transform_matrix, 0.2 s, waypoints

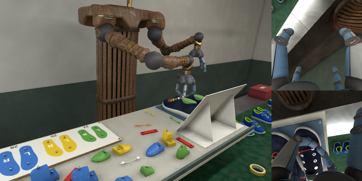R 461 254 61, 8 -3 -100, 83 56 5, 5, tips 0 -12 163, 146 0 158, 0 13 164, -142 0 161. L 267 605 220, 0 0 -100, 0 -100 0, 195, tips 0 110 179, 110 0 179, 0 -110 179, -110 0 179. Base. Camera 1336 -947 557, -74 60 -31, 62 79 4
right matrix: -0.554 0.829 0.078 0.461 0.830 0.557 -0.030 0.254 -0.068 0.049 -0.996 0.061; gripper: 0.005; thumb: 0.000 -0.012 0.163; index: 0.146 0.000 0.158; middle: 0.000 0.013 0.164; ring: -0.142 0.000 0.161
left matrix: 1.000 0.000 -0.002 0.267 0.000 -1.000 -0.002 0.605 -0.002 0.002 -1.000 0.220; gripper: 0.195; thumb: 0.000 0.110 0.179; index: 0.110 0.000 0.179; middle: 0.000 -0.110 0.179; ring: -0.110 0.000 0.179
base: 0.000 0.000 0.000

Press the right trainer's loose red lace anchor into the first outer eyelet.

right matrix: -0.554 0.829 0.078 0.461 0.830 0.557 -0.030 0.254 -0.069 0.049 -0.996 0.061; gripper: 0.000; thumb: 0.000 -0.011 0.162; index: 0.146 0.000 0.157; middle: 0.000 0.011 0.162; ring: -0.147 0.000 0.157
